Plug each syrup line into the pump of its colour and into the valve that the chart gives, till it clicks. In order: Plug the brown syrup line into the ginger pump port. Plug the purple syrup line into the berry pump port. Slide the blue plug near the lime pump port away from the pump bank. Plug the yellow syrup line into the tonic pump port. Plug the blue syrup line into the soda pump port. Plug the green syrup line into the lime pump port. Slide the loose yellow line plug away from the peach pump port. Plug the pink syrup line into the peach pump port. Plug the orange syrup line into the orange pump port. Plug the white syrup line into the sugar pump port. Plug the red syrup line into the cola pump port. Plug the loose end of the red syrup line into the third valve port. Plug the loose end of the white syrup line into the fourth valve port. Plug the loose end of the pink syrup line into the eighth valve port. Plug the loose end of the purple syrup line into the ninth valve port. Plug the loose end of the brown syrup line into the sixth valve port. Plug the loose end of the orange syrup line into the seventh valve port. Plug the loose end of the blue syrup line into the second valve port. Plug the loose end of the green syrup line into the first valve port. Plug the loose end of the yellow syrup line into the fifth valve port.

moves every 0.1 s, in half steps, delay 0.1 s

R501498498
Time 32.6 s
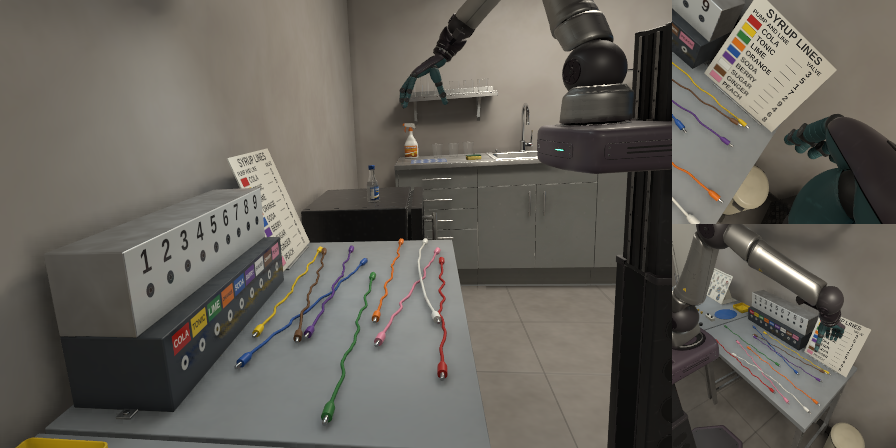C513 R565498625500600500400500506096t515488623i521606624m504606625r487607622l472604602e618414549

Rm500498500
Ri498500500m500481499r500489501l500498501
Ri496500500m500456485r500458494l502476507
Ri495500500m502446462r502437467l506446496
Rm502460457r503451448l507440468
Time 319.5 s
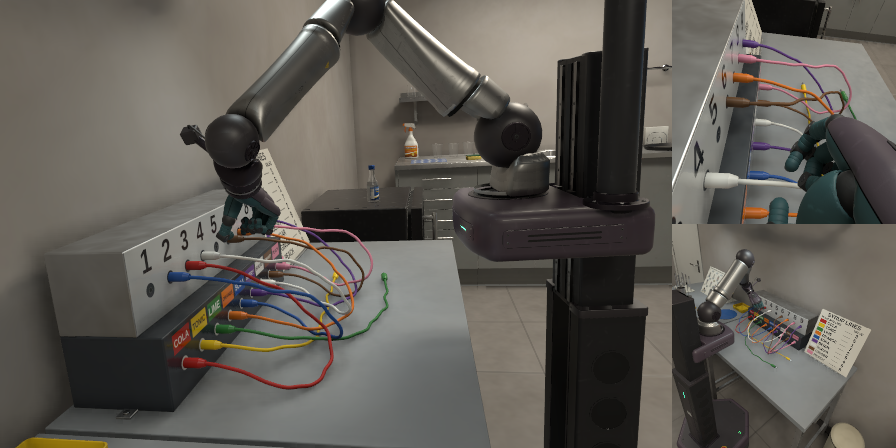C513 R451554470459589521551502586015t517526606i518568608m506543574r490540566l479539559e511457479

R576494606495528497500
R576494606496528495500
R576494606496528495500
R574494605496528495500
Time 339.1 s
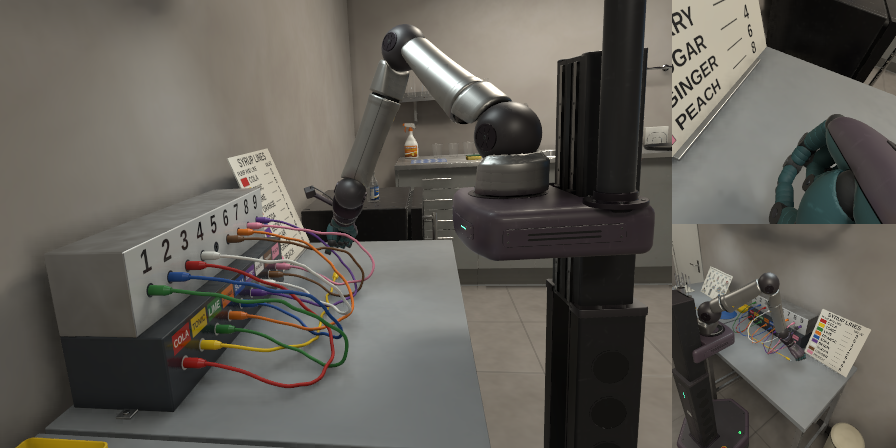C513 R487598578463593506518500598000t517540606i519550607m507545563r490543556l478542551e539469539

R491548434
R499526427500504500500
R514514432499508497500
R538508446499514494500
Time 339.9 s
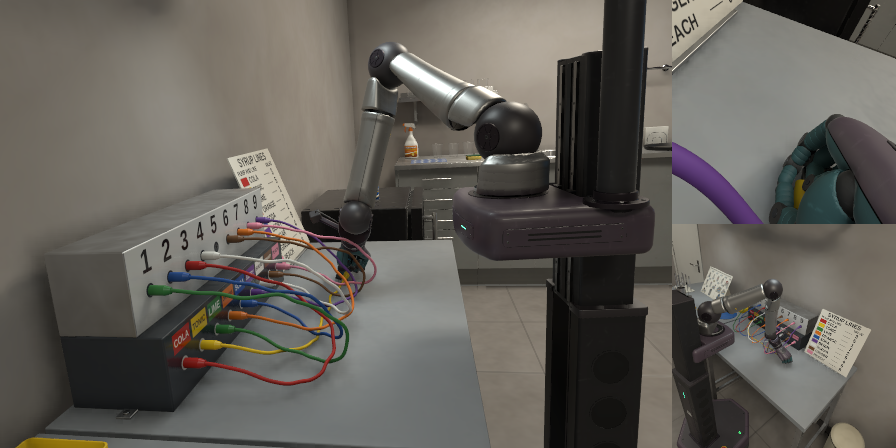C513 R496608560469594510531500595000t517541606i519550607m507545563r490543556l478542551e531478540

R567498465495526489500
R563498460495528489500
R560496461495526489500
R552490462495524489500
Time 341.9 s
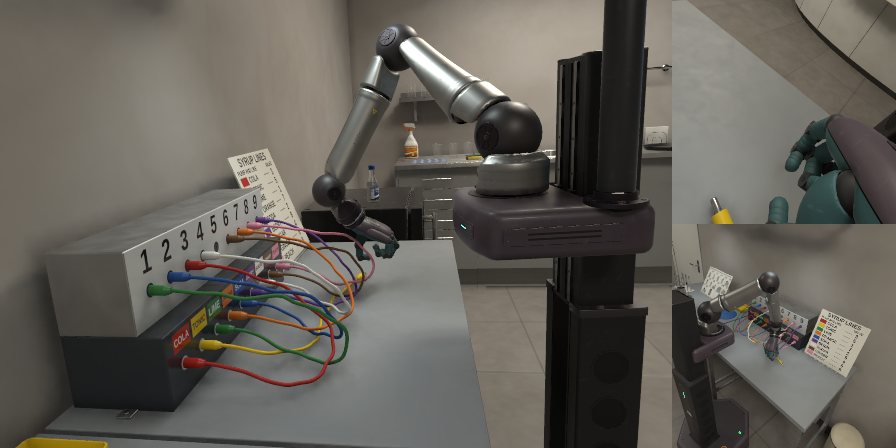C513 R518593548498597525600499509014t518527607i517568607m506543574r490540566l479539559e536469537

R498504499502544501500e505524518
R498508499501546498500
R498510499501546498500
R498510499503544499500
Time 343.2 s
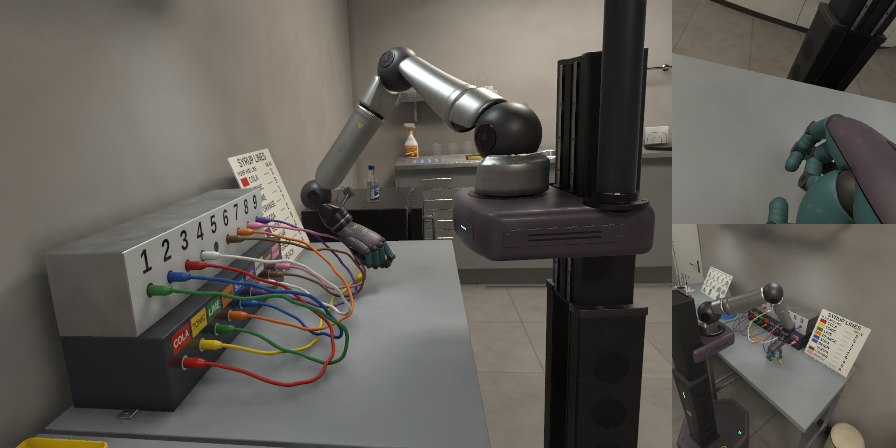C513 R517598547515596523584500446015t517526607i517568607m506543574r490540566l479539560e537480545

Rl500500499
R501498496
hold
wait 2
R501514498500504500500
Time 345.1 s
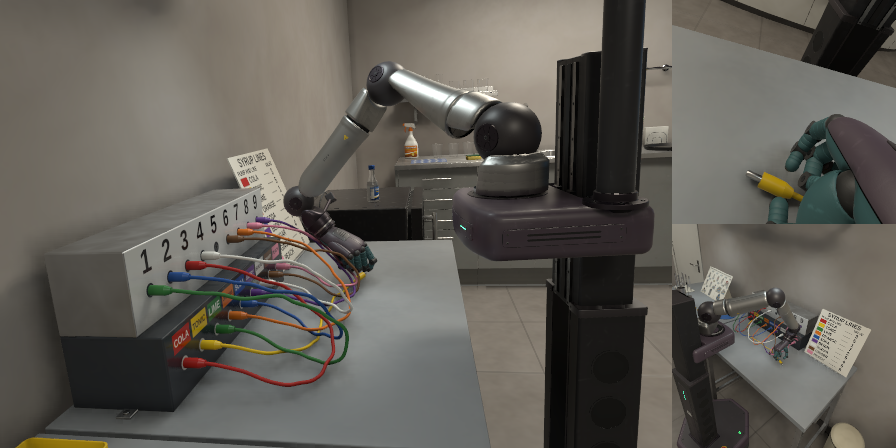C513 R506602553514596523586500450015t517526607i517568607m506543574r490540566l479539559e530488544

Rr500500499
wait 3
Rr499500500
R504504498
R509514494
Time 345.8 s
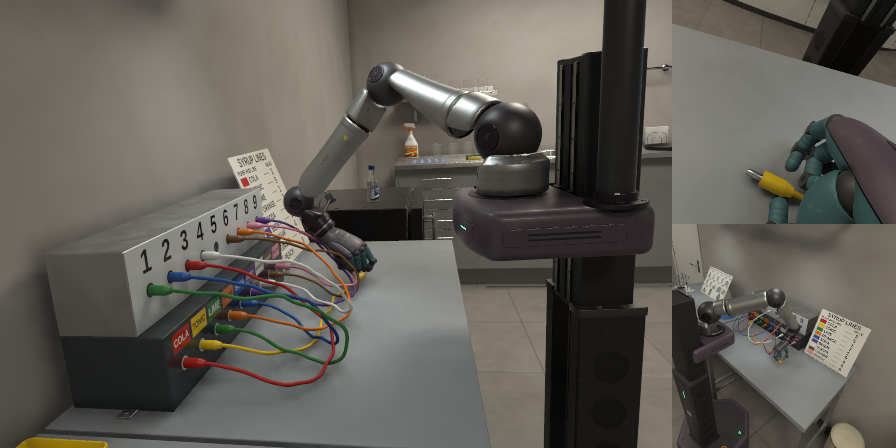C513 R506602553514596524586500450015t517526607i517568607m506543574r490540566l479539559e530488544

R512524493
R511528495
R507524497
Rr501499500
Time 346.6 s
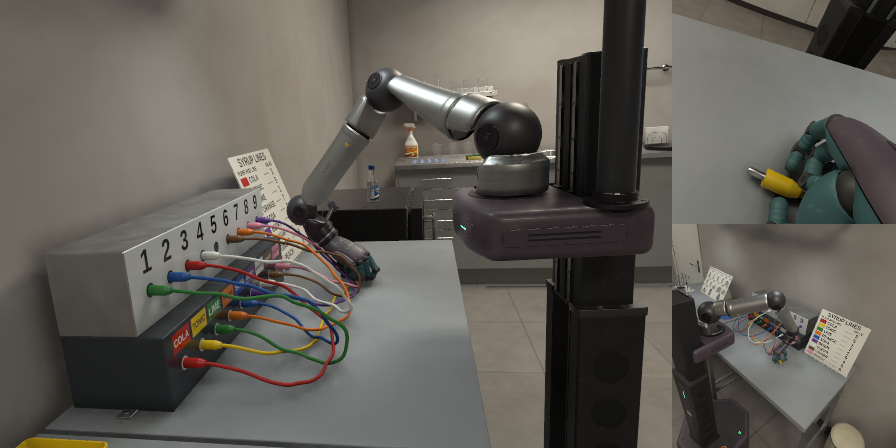C513 R507607553514596524586500450014t517526607i517568607m506543574r490540566l479539559e529491545

Rt500504500
Rt500502500i501495500
hold
Rt500502500i501495500
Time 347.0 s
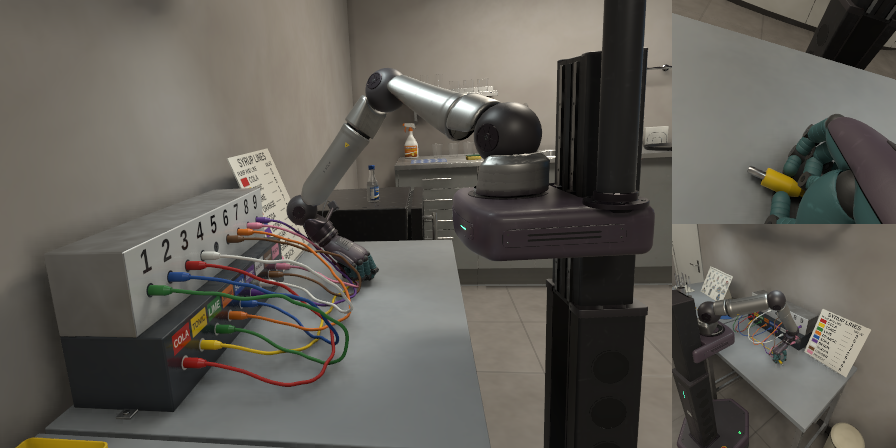C513 R507607553514596524586500450006t517531606i518561608m506543574r490540566l479539559e529491545

Ri500498500
Rt501505497i501494497m500500499r500500499l500500499
Rt501512494i502487493m500500497r500500497l500500498
Rt502518490i503482489l501500497
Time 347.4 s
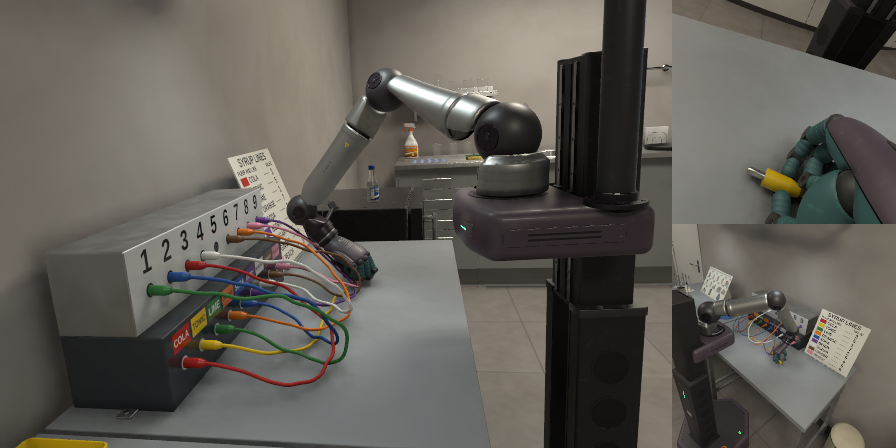C513 R507607553514596524586500450004t518533606i519559607m506543573r490541566l479539559e529491545

R501488498m500500497r500500497
R503466499t502518490m500500497r500500497l501501497
R503446499i503483489m500500497r500500497
R502438501t502518490i503482489m500500497r500500497l500500498
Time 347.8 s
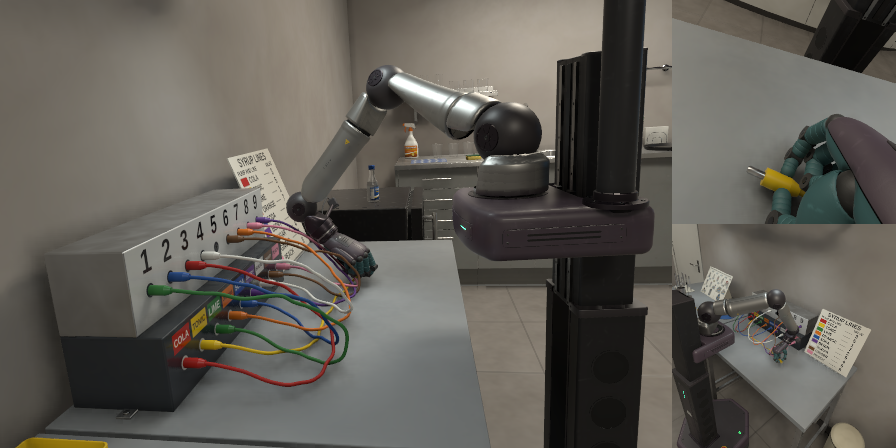C513 R507604553514596524586500450002t518534606i520558608m506544569r490540562l479540555e530489545

R501448498m500500497r500500497l500500498
R499470497
Rm500500497r500501497l500501498
hold
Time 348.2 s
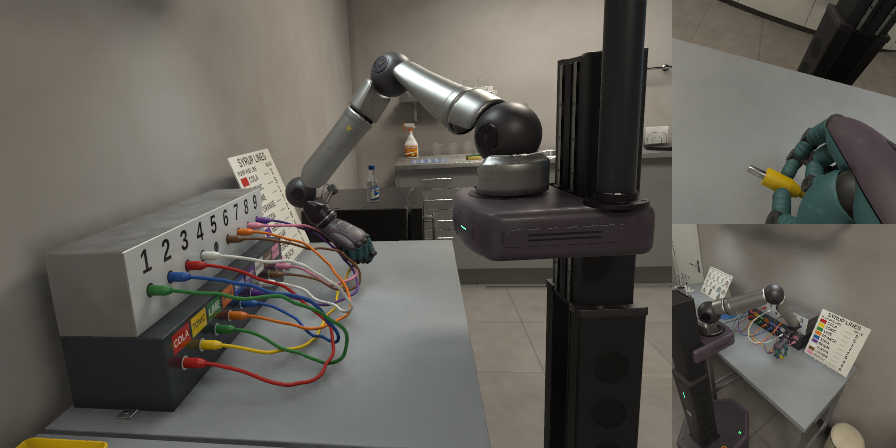C513 R507596553514596524586500450002t518534606i518558608m506544566r490540559l479540553e533483544

hold
Rm500501499r499501498l500501499
hold
hold
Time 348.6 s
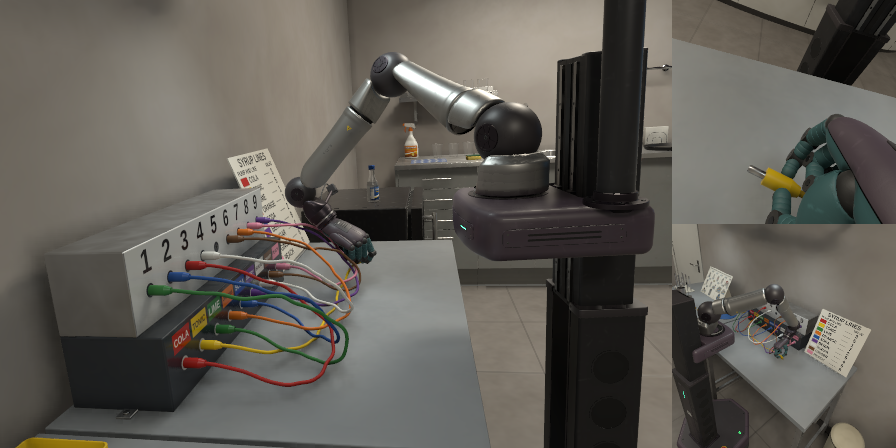C513 R507596553514596524586500450002t518534606i518558608m506544563r490542557l478541551e533483544

hold
hold
R528502487
R556506475
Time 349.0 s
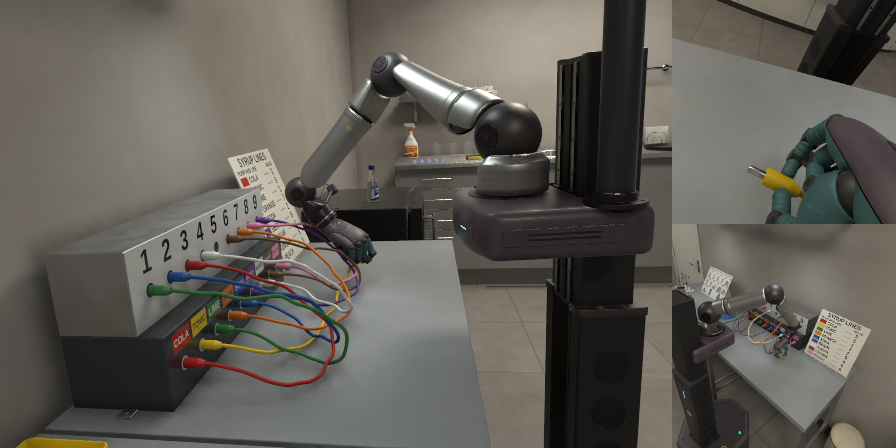C513 R507596553514596524586500450003t518534606i518558608m506544563r490542557l478542551e533483544

R586510461
R603512451
R608514440500498500500
R602510426501494498500
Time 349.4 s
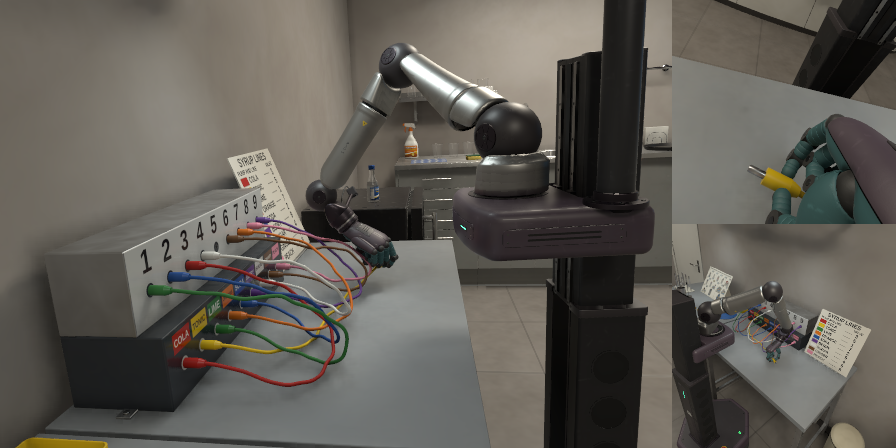C513 R523599546514596524587500450003t518534606i518558608m506544563r490542556l478542551e538478544

R580500406501488498500
R553488389501480498500
R522480377501474498500e461476462
R497474375503470499500e445482453
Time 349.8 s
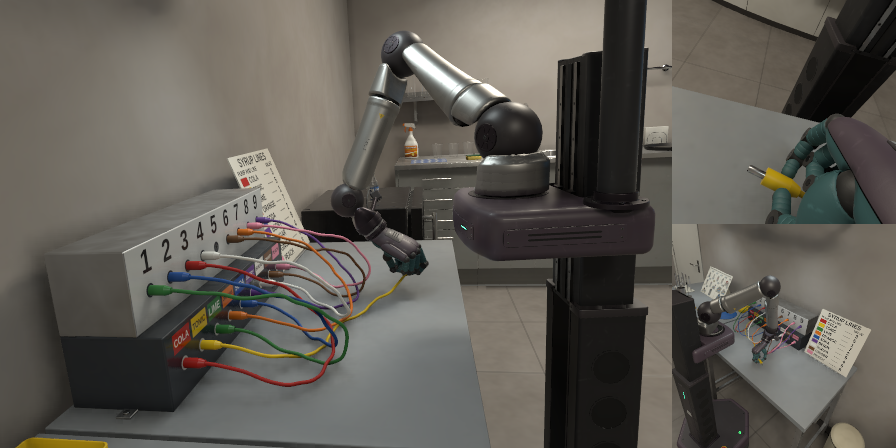C513 R536598529512596526591500458003t518534606i518558608m506544563r490542556l478542551e539472541

R481470377503468499500
R473464383503466499500
R469458392503464499500
R465450404503460499500
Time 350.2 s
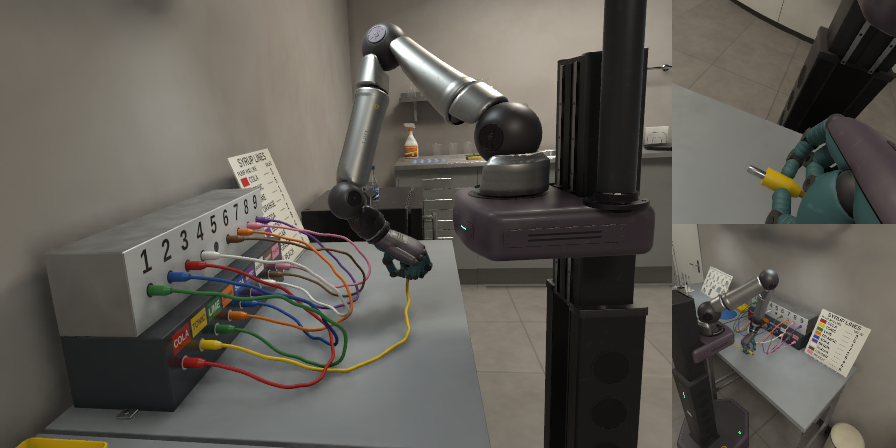C513 R532593507506595530598501478003t518534606i518558608m506544563r490542556l478542551e528469531

R463446422503458499500
R460444437503456499500
R459444451503456499500
R460442459504456501500
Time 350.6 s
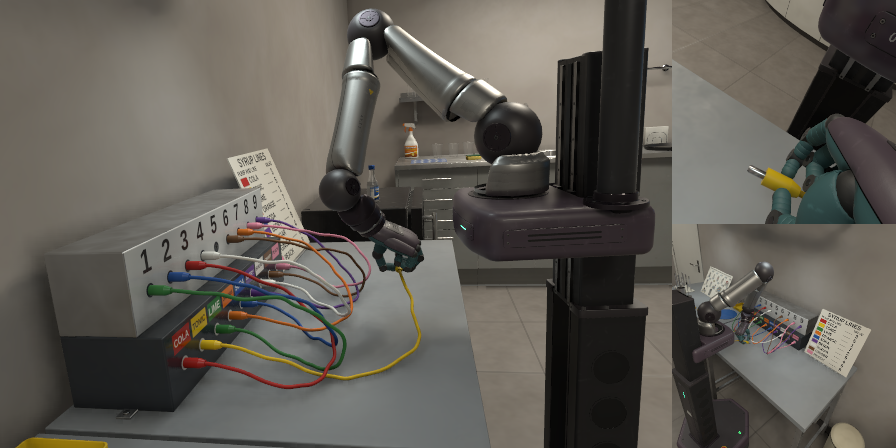C513 R525583493498594533600500505003t518534606i518558608m506544563r490542556l478542551e520464518

R458442465504456501500
R458442469504456501500
R454446472503456502500
R452448475503458502500e506478470
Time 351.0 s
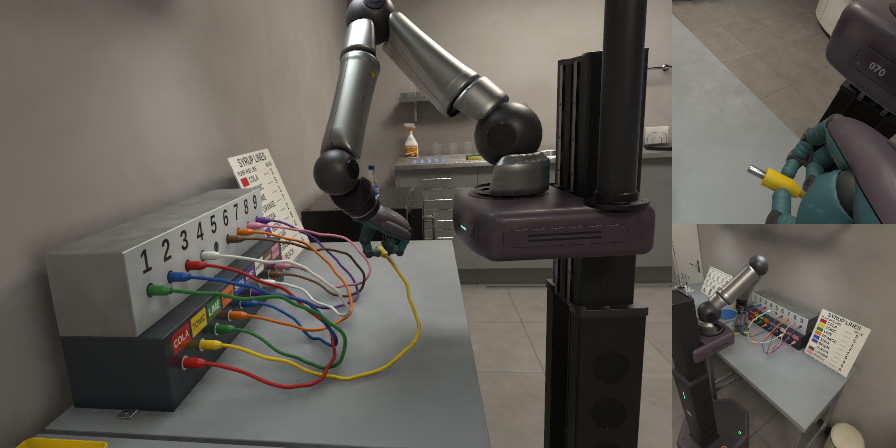C513 R516572487488594533595500532003t518534606i518558608m506544563r490542556l478542551e519458509

R446454480503458502500
R442460485503456502500
R435466490503456502500
R428472493505456503500
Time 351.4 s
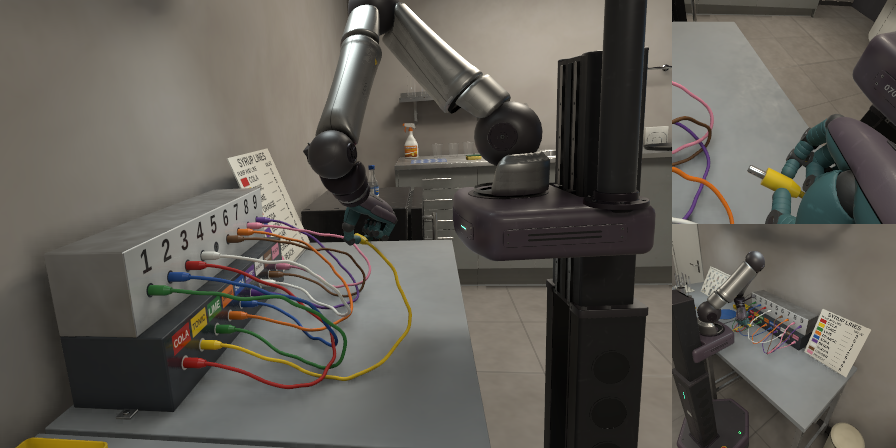C513 R505564483479593530582500557003t518534606i518558608m506544563r490542556l478542551e521454504

R419482499505456503500
R412492506503456502500
R405502513502456504500e485516504
R400508517502456504500e484520509
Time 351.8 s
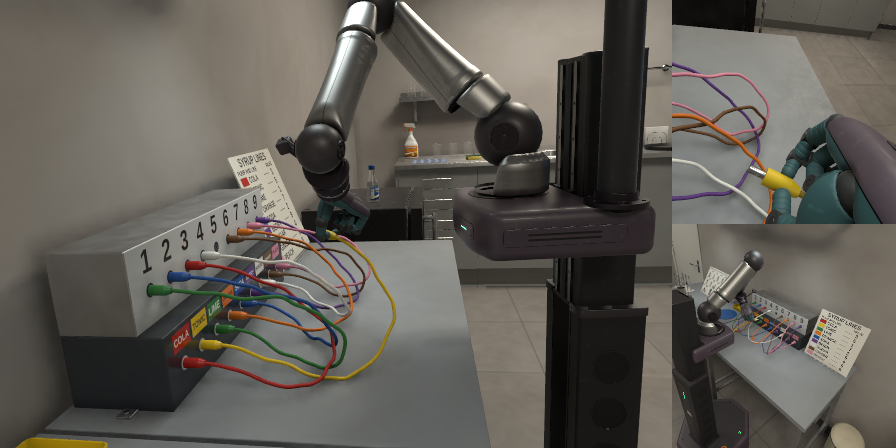C513 R490561482470592525563500577003t518534606i518558608m506544563r490542556l478542551e520454501

R396510519504456505500e483520510
R396510519502456504500e483520510
R395512521501458506500e484520513
R395514521501462506500e484524513
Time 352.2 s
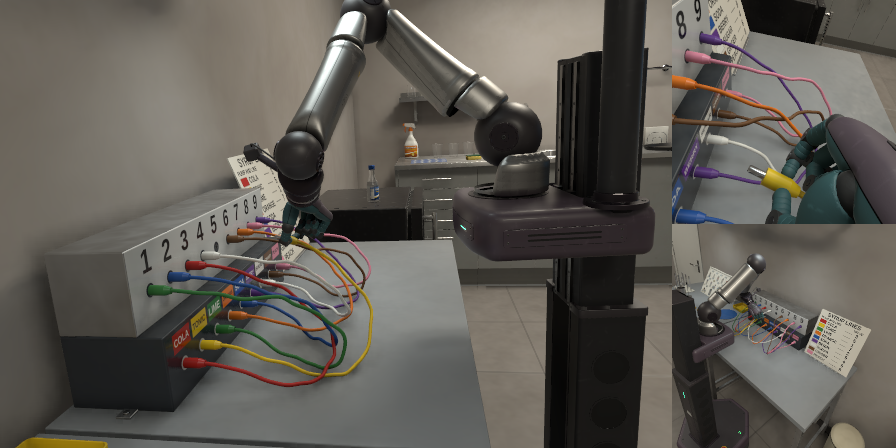C513 R470563485462591517540499592003t518534606i518558608m506544563r490542556l478542551e516458503

R399516521502468504500
R406514519501474503500
R421514517501482503500
R438512514501488503500
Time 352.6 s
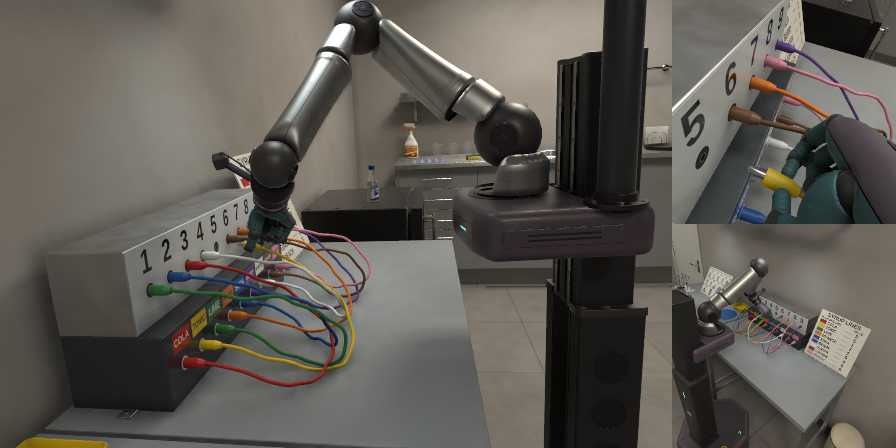C513 R451566488458590510522499598003t518534606i518558608m506544563r490542556l478542551e513463504

R464508510
R485504504
R498500503499500502500
R502498501
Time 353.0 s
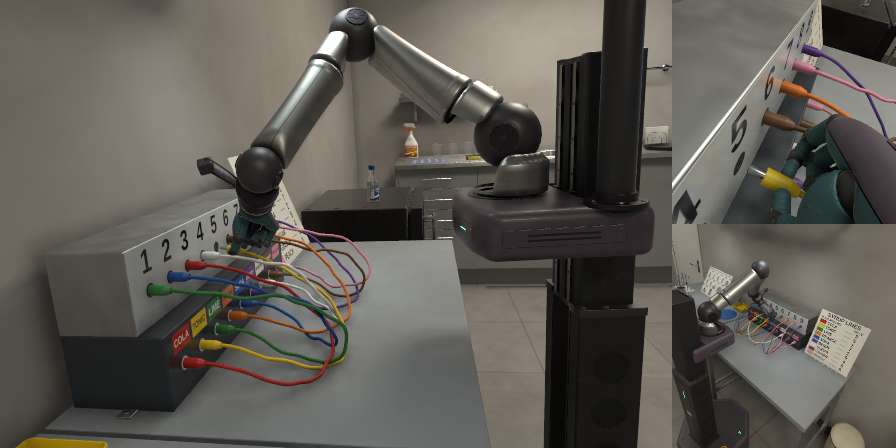C513 R444568489457590509518499598003t518534606i518558608m506544563r490542556l478542551e511466505

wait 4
R503498502
hold
hold
hold
R493498503
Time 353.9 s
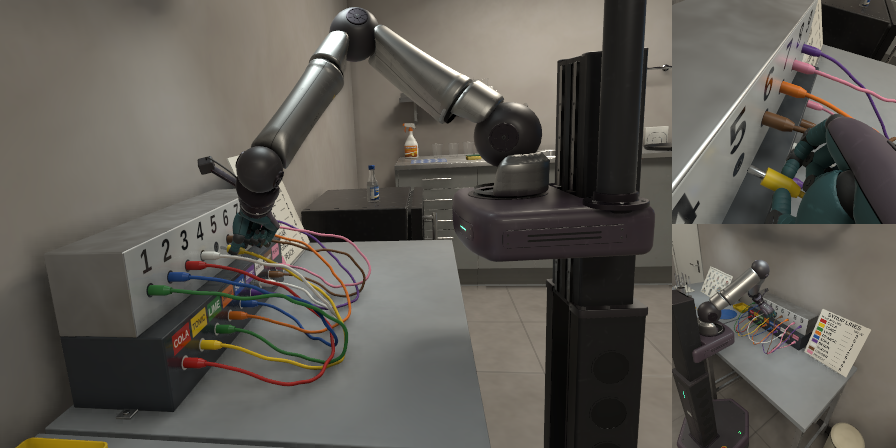C513 R444567489457590508518499598003t518534606i518558608m506544563r490542556l478542551e511465505

R488498504
R486496503
R491494503
R494492501
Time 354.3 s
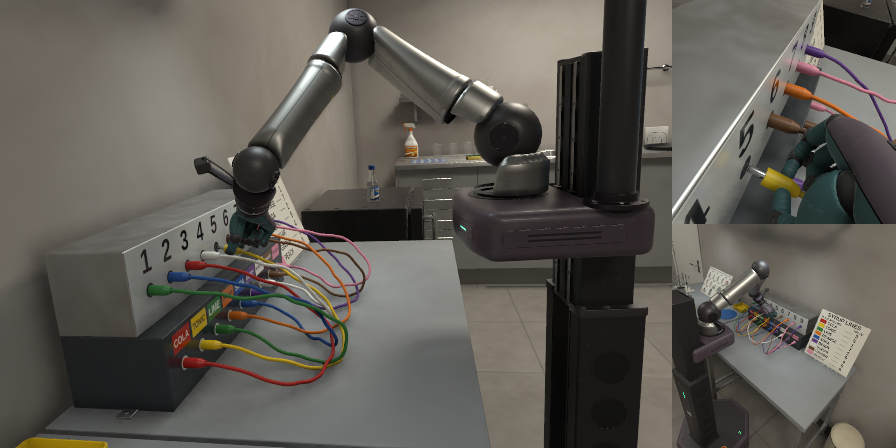C513 R442567490457590508518499598003t518534606i518558608m506544563r490542556l478542551e510466505

R496490502
R494488501
R493488503500502500500
R494490501
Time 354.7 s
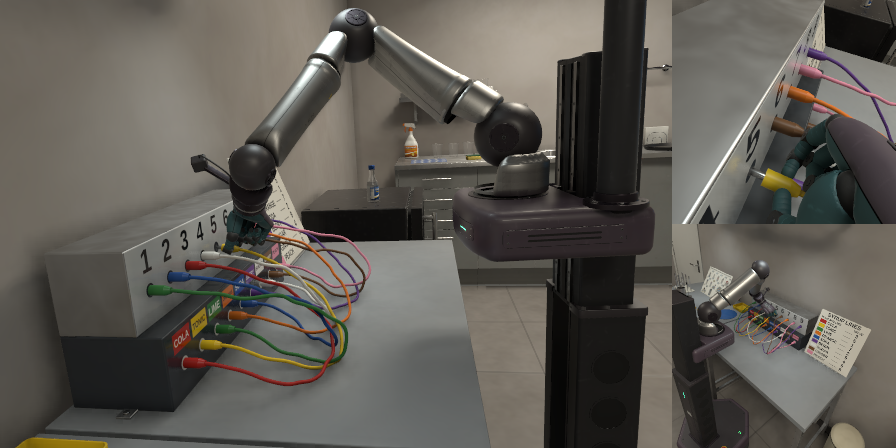C513 R441566490457590508518499598003t517534606i518558608m506544563r490542556l478542551e510466505

hold
hold
hold
hold
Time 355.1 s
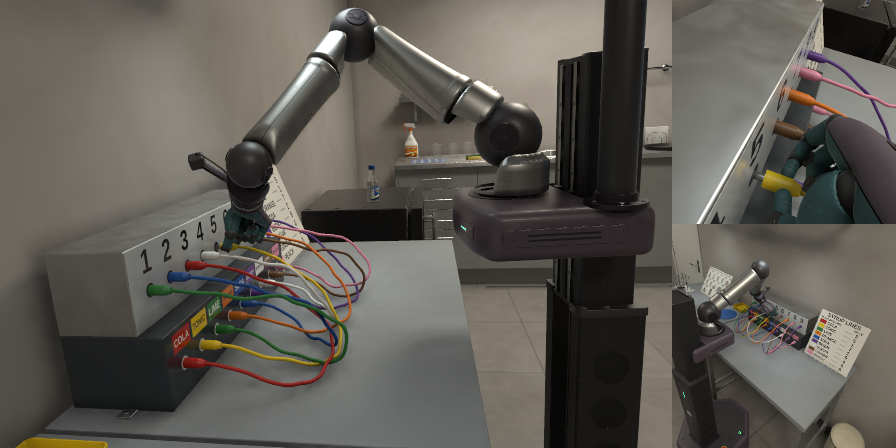C513 R441565490458590509519499598003t517534606i518558609m506544563r490542556l478542551e510466505

R494496501499506502500
R490496501500510500500
R486496503502514501500
R485496504502514501500
